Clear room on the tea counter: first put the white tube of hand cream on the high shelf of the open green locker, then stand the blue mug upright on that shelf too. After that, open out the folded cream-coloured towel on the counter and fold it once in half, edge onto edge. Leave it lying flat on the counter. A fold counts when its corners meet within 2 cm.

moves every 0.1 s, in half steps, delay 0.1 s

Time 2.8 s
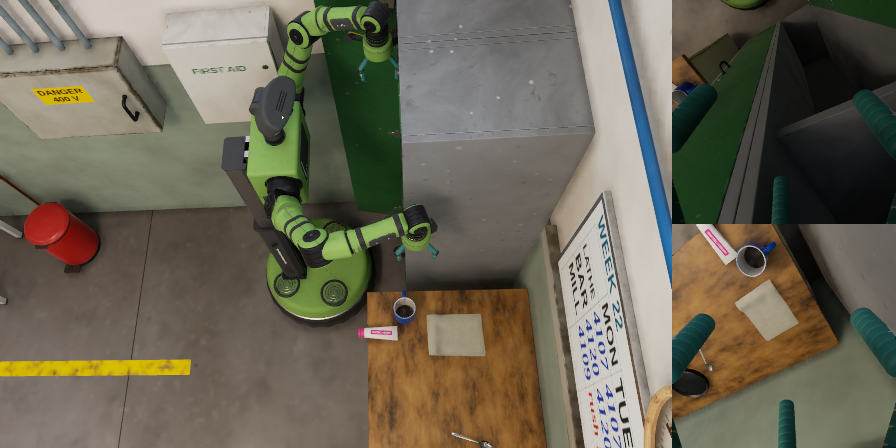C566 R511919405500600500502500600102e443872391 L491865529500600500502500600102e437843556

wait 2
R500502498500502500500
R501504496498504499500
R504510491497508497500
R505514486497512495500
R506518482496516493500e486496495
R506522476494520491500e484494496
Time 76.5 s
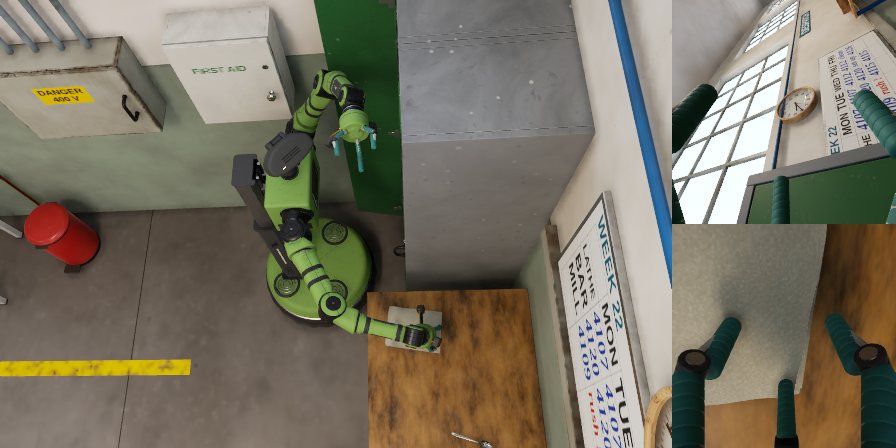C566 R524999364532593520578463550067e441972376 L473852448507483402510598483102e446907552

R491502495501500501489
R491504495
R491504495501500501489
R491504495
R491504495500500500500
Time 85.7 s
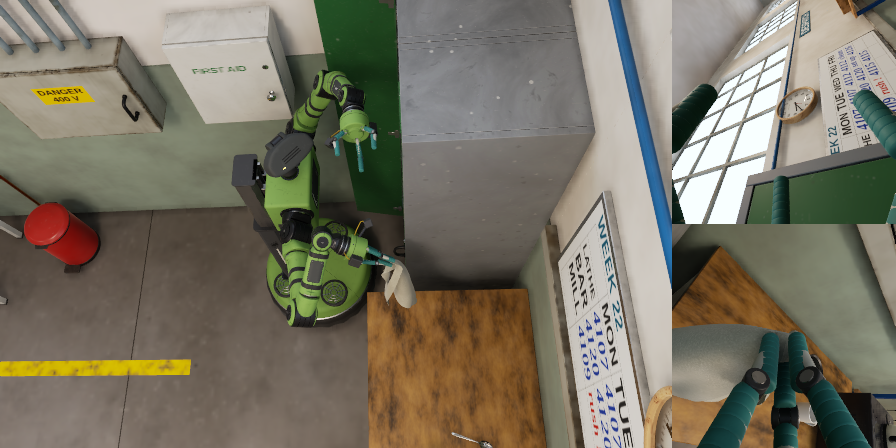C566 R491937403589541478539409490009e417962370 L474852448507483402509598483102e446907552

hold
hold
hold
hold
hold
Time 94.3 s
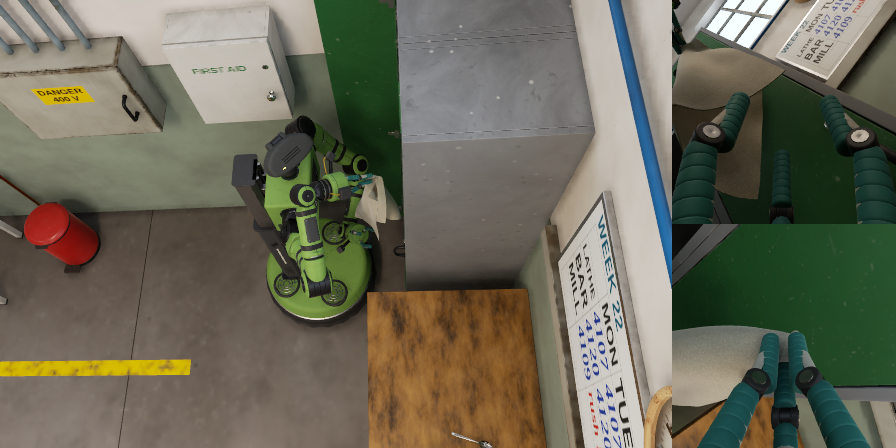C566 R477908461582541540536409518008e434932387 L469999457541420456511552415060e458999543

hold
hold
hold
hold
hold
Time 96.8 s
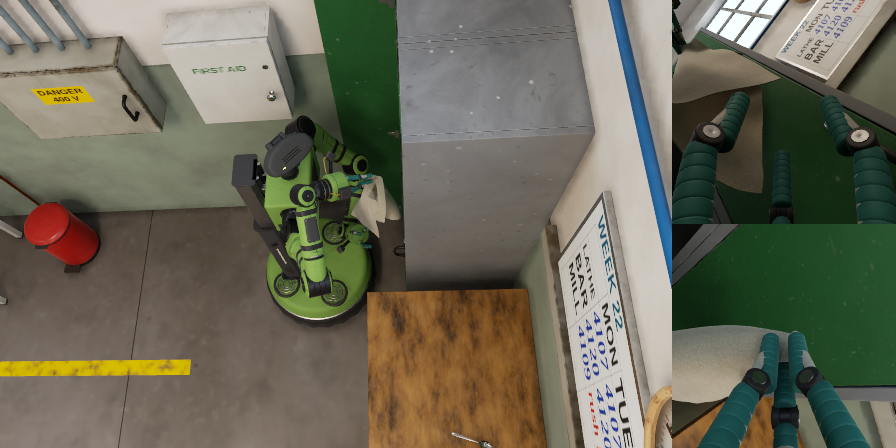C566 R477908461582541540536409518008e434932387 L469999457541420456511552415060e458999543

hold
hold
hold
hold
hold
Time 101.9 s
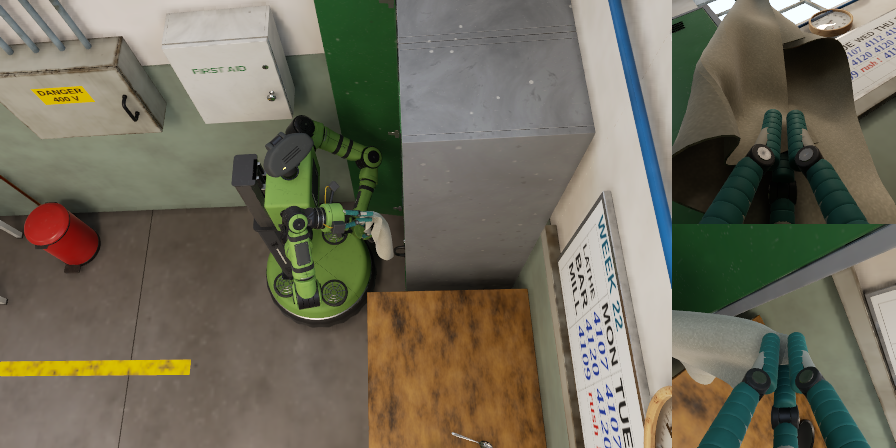C566 R476904425589543517542410507008e424939379 L475983448533417455466534412006e473999540

R494506384499528504500 L491466486502542530500
R494510387499528504500 L490466485502542530500
R494514387499528504500 L491466483504540531500e517472511
R496518388500528503500 L490468482505538532500
R496524391499528504500 L491468480505538532500
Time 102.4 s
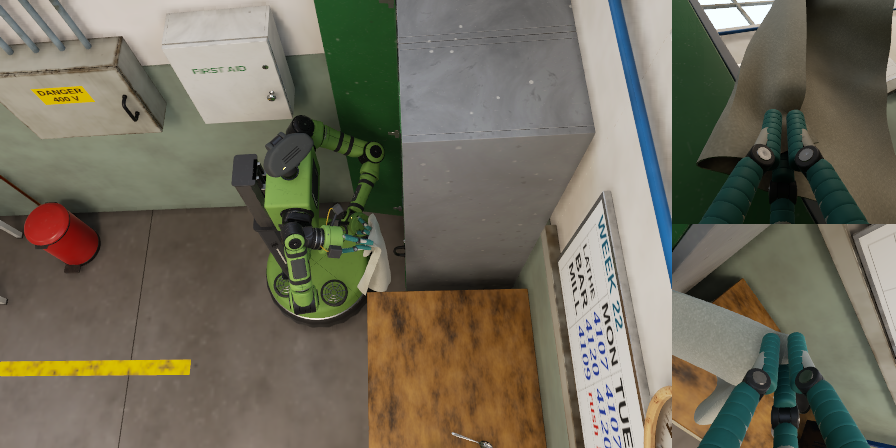C566 R475905403589545501545411500008e421944376 L473976445535424445437525426006e476999543

R499530394500528506500 L492470479507538534500
R502536397500528506500 L494470478508536535500
R504540399500526506500 L495470476508534535500
R507546402500526506500 L497472475509532537500
R509550404500526506500 L498472470508532538500
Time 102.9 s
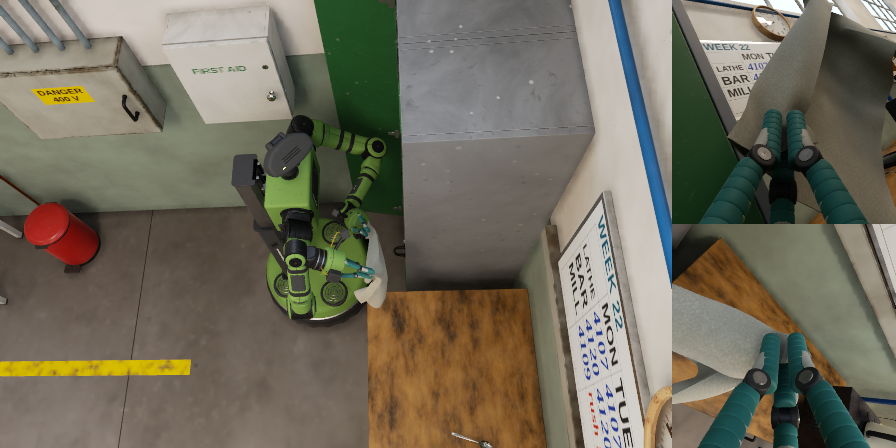C566 R475911383586549486548413491008e418950373 L472970441535435433417512445005e479999544

R515554406500524506500 L501472467510530539500
R520558409500524506500 L503474465511530541500e514466491
R525564413502522507500 L506474464510528542500e514462485
R530568416502522507500 L509476462511526544500
R535572420502520507500 L513476460510522545500
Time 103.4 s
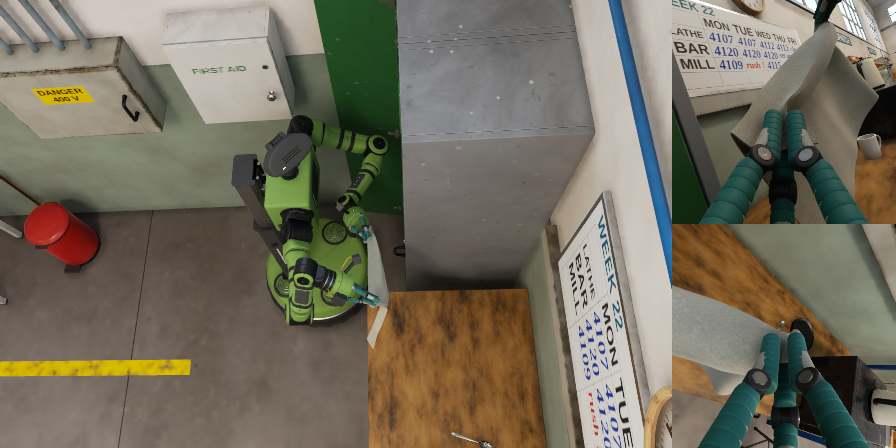C566 R479921365581552473549415483007e415959370 L472964434535449421407492464005e481999542

R540574423502520507500 L516476457511520546500
R546578425503520508500 L520478456511516546500
R552582428503518508500 L523480453511514546500
R559584432504516507500 L528484453510512548500
R566588436503514506500 L534486452510510548500
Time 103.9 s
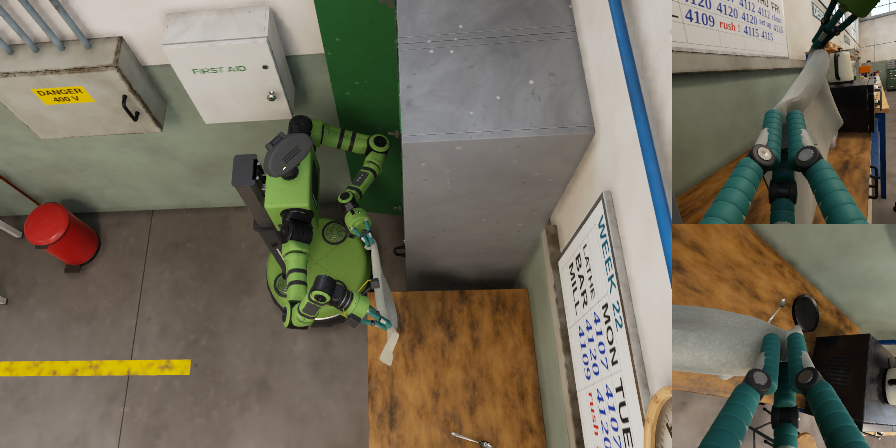C566 R487936351574557464551418475007e413965369 L475959426537465414409466475005e483993538

R576590443503512506500 L540490455508506549500
R585590448503510506500 L544496459510502548500
R595588458503506506500 L551504463510496545500
R602584468503504506500 L557512469508492541500
R610580480502500504500e545482507 L564520476507488537500
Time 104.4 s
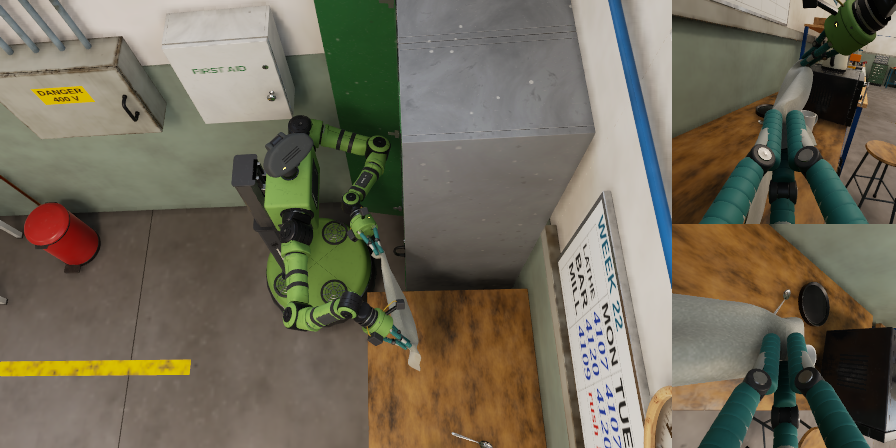C566 R501953340568561460553421468007e414968369 L482958417541483410423440476005e483987532

R614576487502498504500e551476510 L569526483505486532500
R614570496500494503500 L572530488505484530500
R609562499500494503500 L568532493505482524500
R591550500501494501500 L558528497505484518500
R571538501500496500500 L545524499503486514500
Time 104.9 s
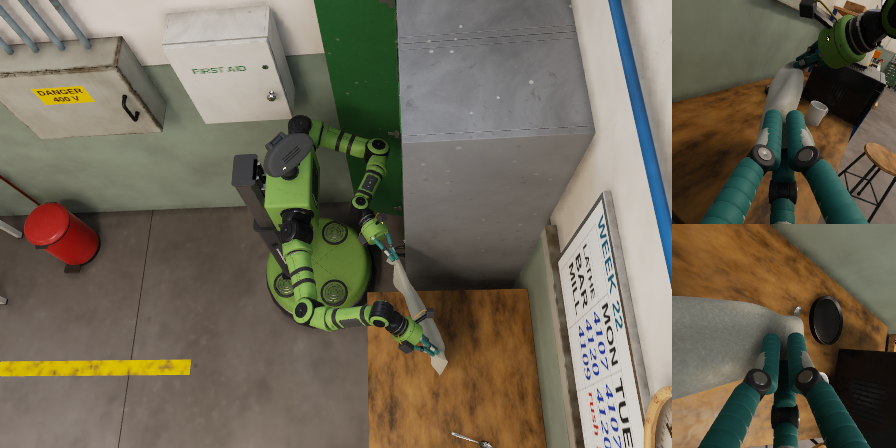C566 R523967337567564463556423468007e424964371 L494962413550496414440426469005e482985528

R544522500 L528514502
R523510499499498499500
R507502498
hold
hold
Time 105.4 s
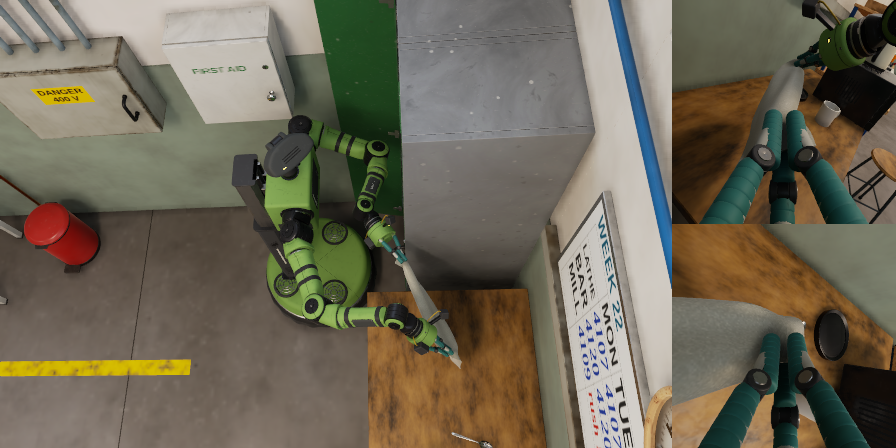C566 R532972338567565464557424469007e430962373 L500965413555500416446423465005e481986526

hold
hold
hold
hold
hold
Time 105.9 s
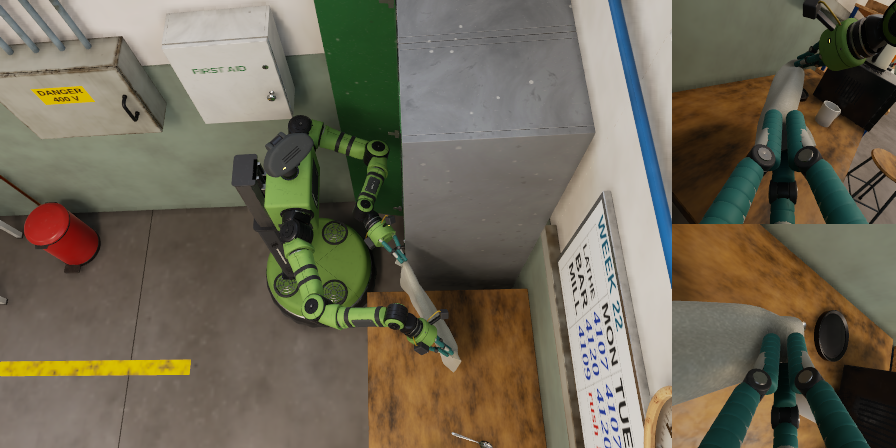C566 R532972338568565465557424469007e430962373 L500965413555500416446423465005e481986526

hold
hold
hold
hold
hold
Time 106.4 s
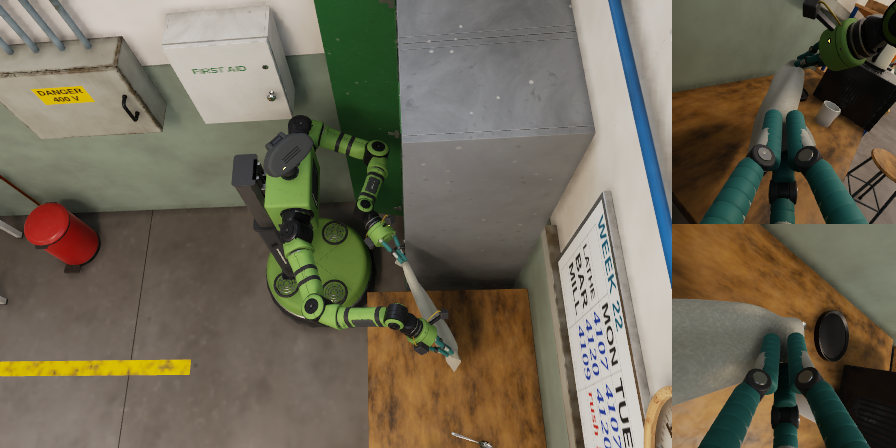C566 R532972338568565465557424469007e430962373 L500965413555500416446423465005e481986526

hold
hold
hold
hold
hold
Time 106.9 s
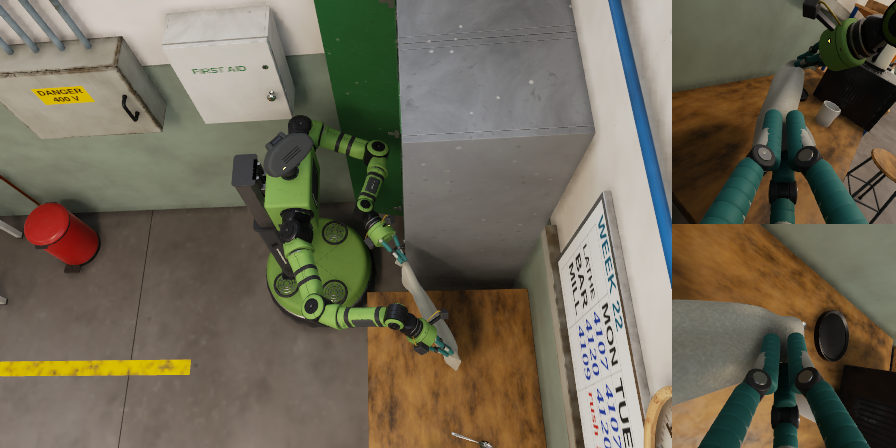C566 R532972338568565465557424469007e430962373 L500965413555500416446423465005e481986526

hold
hold
hold
hold
hold
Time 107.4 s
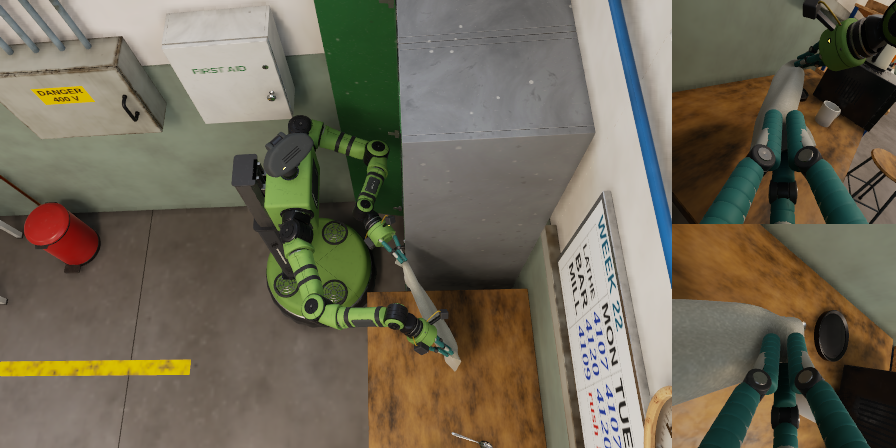C566 R532972338568565465557424469007e430962373 L500965413555500416446423465005e481986526

hold
hold
hold
hold
hold
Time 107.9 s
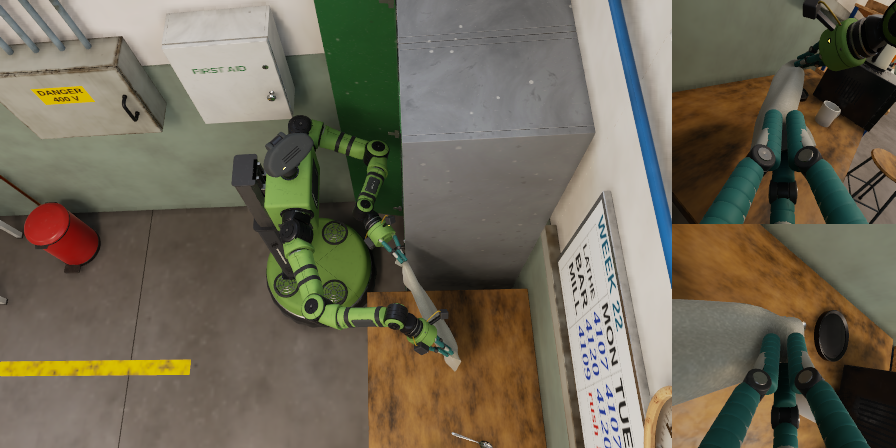C566 R532972338568565465557424469007e430962373 L500965413555500416446423465005e481986526

hold
hold
hold
hold
hold
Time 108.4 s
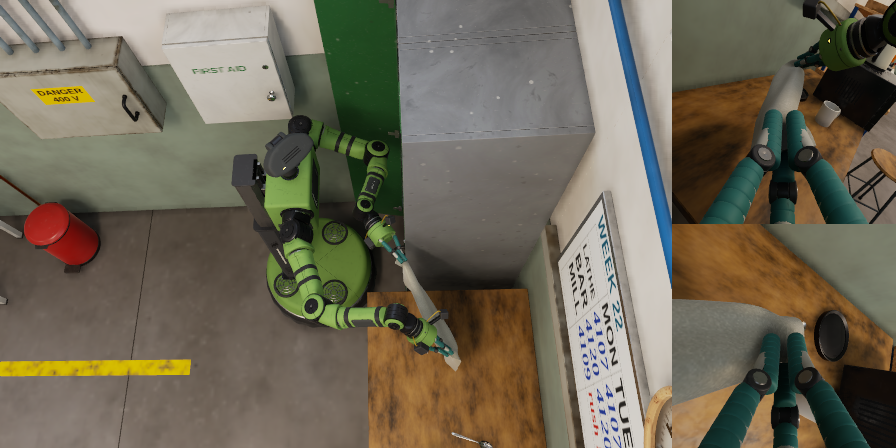C566 R532972338568565465557424469007e430962373 L500965413555500416446423465005e481986526

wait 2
R508500488 L510502490504500493500
R514502480 L518504475508504488500
R518506470 L523510461511506483500
R516514463497500500500 L523520456512508481500
R508522463 L512532456511508483500
